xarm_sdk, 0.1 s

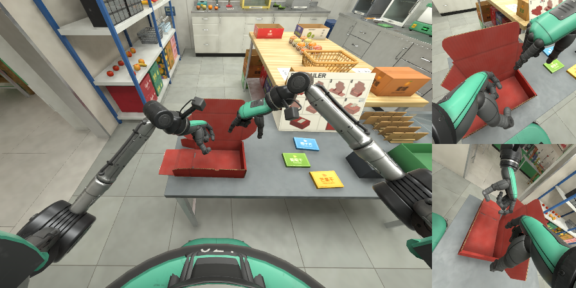R 468 -100 210, 0 3 -100, 24 97 3, 63, tips 15 -6 124, 15 101 125, 6 43 74, -10 40 66, -22 39 60. L 427 17 183, -29 -49 -82, -96 18 23, 31, tips 16 -15 108, 15 -79 109, 6 -44 74, -10 -40 66, -21 -39 59. Base. Head 0 47. Camera 105 2 584, 64 0 -77, 1 -100 0
right.set_servo_cartesian([467.7, -99.6, 210.1, 178.5, -0.5, 166.2])
right.set_gripper_position(562)
right.move_thumb(15.0, -6.2, 124.3)
right.move_index(15.3, 100.9, 125.0)
right.move_middle(6.2, 43.5, 74.2)
right.move_ring(-10.0, 40.2, 66.0)
right.move_little(-21.6, 38.8, 59.8)
left.set_servo_cartesian([426.6, 17.5, 182.9, 164.6, -31.5, -92.6])
left.set_gripper_position(273)
left.move_thumb(16.1, -15.4, 108.0)
left.move_index(15.5, -79.0, 109.5)
left.move_middle(6.4, -43.5, 74.5)
left.move_ring(-9.6, -39.9, 66.0)
left.move_little(-21.2, -38.7, 59.2)
base.move(0.0, 0.0, 0.0)
head.move(0.5, 47.0)

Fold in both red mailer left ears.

right.set_servo_cartesian([467.2, -82.7, 192.6, 180.0, -0.1, 158.7])
right.set_gripper_position(561)
right.move_thumb(14.9, -6.7, 124.0)
right.move_index(15.2, 100.7, 125.0)
right.move_middle(6.0, 43.2, 74.7)
right.move_ring(-10.1, 40.3, 66.7)
right.move_little(-21.5, 38.7, 59.2)
left.set_servo_cartesian([437.8, 59.4, 171.3, 173.6, -31.6, -93.3])
left.set_gripper_position(260)
left.move_thumb(15.3, -16.1, 108.5)
left.move_index(15.5, -77.6, 108.8)
left.move_middle(6.4, -43.5, 74.6)
left.move_ring(-9.7, -40.1, 65.3)
left.move_little(-20.8, -39.2, 58.7)
base.move(0.0, -0.1, 0.0)
